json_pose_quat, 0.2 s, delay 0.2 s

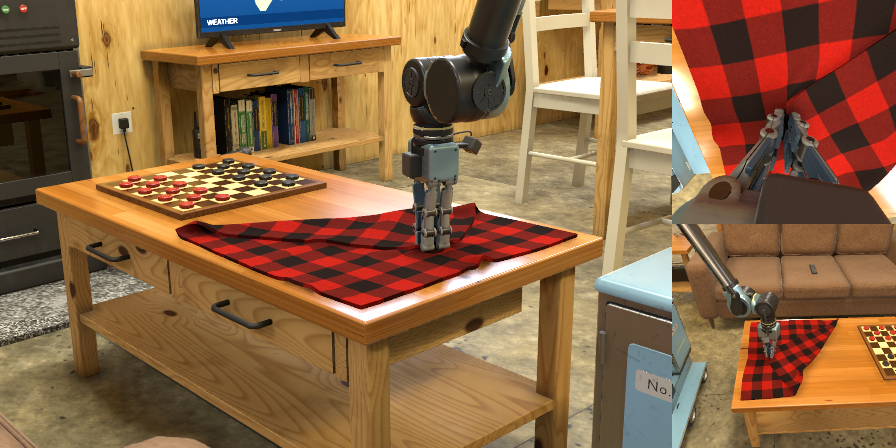R 68 -699 477, 0 -1 -100, -34 -94 1, 9. Camera 1083 277 903, -62 -74 -27, -76 65 -3
{"arm": {"position": [0.068, -0.699, 0.477], "rotation": [0.003, 0.985, -0.171, 0.003], "gripper": 0.009}}

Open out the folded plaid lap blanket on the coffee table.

{"arm": {"position": [0.068, -0.699, 0.488], "rotation": [0.003, 0.985, -0.171, 0.002], "gripper": 0.024}}
